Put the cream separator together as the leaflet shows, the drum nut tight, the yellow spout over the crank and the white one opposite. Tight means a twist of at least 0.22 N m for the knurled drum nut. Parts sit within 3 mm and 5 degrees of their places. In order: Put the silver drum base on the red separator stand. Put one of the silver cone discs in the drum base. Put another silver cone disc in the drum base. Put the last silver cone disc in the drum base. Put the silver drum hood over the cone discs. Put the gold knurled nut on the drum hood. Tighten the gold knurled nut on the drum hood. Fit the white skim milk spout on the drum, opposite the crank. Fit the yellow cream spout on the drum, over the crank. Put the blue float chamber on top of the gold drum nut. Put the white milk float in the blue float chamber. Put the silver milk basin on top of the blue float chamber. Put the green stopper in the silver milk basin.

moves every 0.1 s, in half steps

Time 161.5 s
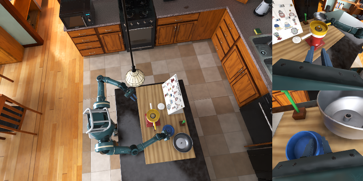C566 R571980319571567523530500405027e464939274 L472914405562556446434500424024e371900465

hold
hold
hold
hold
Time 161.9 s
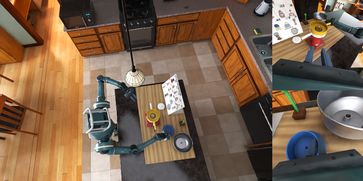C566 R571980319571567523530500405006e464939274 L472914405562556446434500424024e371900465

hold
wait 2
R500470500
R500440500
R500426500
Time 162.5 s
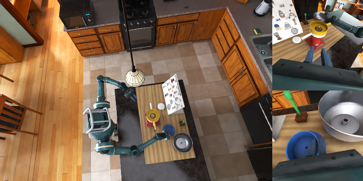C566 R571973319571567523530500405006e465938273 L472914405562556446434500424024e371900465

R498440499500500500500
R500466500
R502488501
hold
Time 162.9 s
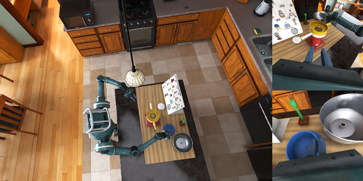C566 R571967319571567522530500405006e466936271 L472914405562556446434500424024e371900465

hold
R492472506500498500500
R486444513500494500500
R480418519500490500500
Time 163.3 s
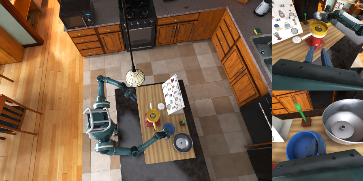C566 R569959321570567524533500406006e466935270 L472914405562556446434500424024e371900465

R477406523500490500500
R475398524500488500500
R475396524502488501500
R475396522500488500500
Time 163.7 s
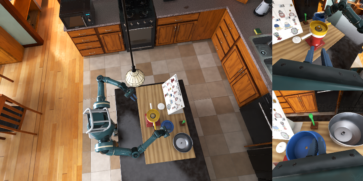C566 R564941325569567529540500408006e469928267 L472914405562556446434500424024e371900465

R475398524500488500500
R469402531500488500500
R460412539500488500500
R444434551500488500500e506482516
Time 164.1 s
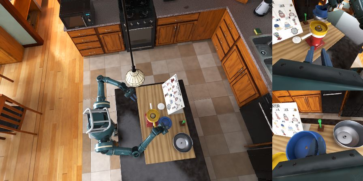C566 R558921331566566535547499412006e471920269 L472914405562556446434500424024e371900465

R431462562502488501500e502502517
R421488569502486501500e498518516
R420506571500488500500
R423520570499488502500
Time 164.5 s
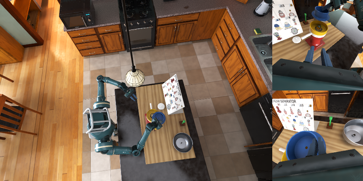C566 R540917346563566541556499417006e471922272 L472914405562556446434500424024e371900465

R426526567499488502500
R440526552500490500500
R459520536500494500500
R478512519
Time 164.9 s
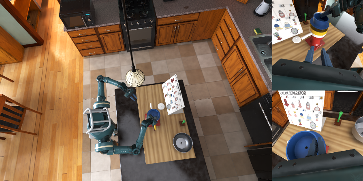C566 R530921355560566545560499420006e470927275 L472914405562556446434500424024e371900465

hold
hold
R500500500
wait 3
R498508499502500501500
R498516501
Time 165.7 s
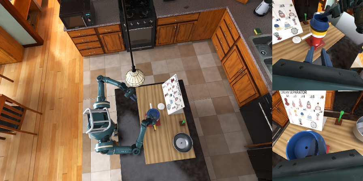C566 R528922357559567545561500421006e470927275 L472914405562556446434500424024e371900465

R498518499
R498516499
R500514500
R500512500
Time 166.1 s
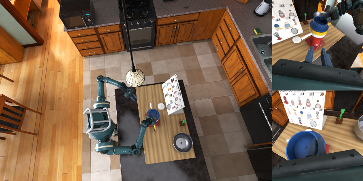C566 R528926357559566545561500421006e469930274 L472914405562556446434500424024e371900465

R500508500
hold
hold
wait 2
R500500500499500502518
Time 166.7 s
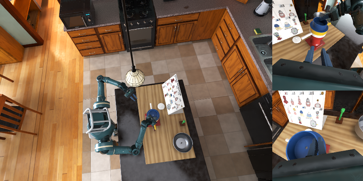C566 R528927356559566545561500421006e469930274 L472914405562556446434500424024e371900465

hold
hold
hold
hold
hold
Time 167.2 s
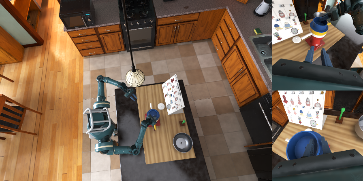C566 R528927356559567545561500421024e469930274 L472914405562556446434500424024e371900465

R500470500 L529498502
R498442493 L560494506498498499504
R488440461 L591492509e602548497
R473466424 L605492510500496500500e616544486
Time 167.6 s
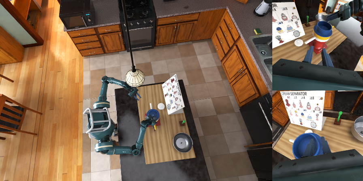C566 R526918352559567545561500421024e470926273 L485913407563556446435499424028e383907465

R464486397499502502500 L610488506502496501500e614536479
R460500389e478526415 L612488506500494500500
R461506387499504502500e470530413 L613490511
R460508389 L611492512501494498503
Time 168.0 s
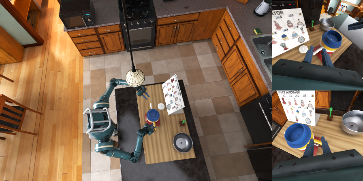C566 R518917329560567544559501419024e466930256 L508910408564556447437499422028e407913460

R458508389498502501500 L611496512502494499500
R458508389497502503500 L609504509502494501496
R460506389 L607522509500494500500
R460508389499502504500 L599546509501494498500
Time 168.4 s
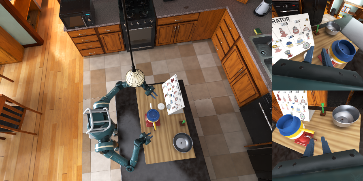C566 R510918306560568543558500419024e457933237 L530913410565557450440499420027e425913449

R459508387 L581572508501492498500
R459508387499504502500e416500413 L559590504501492498500
R460506389e408496419 L532604503
R460508389498502501500e399490422 L516610500501494498505
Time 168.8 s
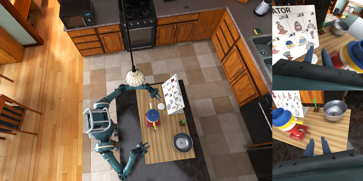C566 R502919283560569541556500417024e439933218 L541932411567556452443499418027e432919443

R459506391498502501500e394488431 L506610500500494500500
R459506393e401500452 L501612496500494500500
R468504414499502502500 L501608496500496500497
R478504438 L501606498500496500500
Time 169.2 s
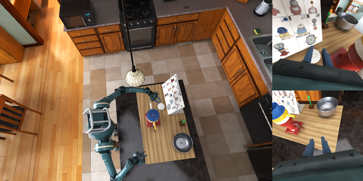C566 R494920263560569540555500417024e420934207 L542955410569556455446499416029e429929441

R491504466498502501500 L502586501
L501564498500498500500
L501532498
hold
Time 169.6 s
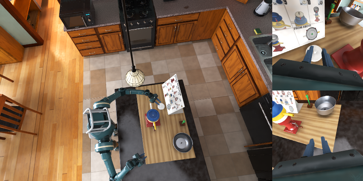C566 R494920261560570539555499416024e418935207 L542966410570556456447500415029e429934439

hold
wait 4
L510524494
L520550489
L525564484
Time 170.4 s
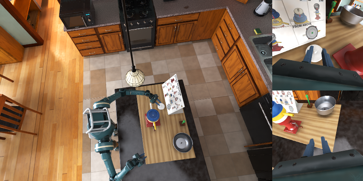C566 R494920261560570539555499416024e418935207 L544971409570556455446499416029e431936435

L524558488
L518548488
L513536491
L507520496
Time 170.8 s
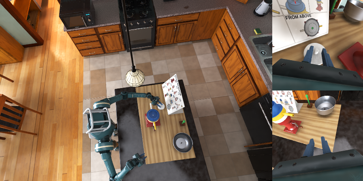C566 R494921261560570539555499416024e418935207 L548981407570556455446499416029e435939428

L504508499502498501500
hold
hold
hold
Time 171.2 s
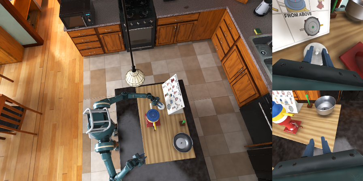C566 R494921261560570539555499416024e418935207 L548982406570557456447500415029e436939427

L500500500500500500471
hold
hold
hold
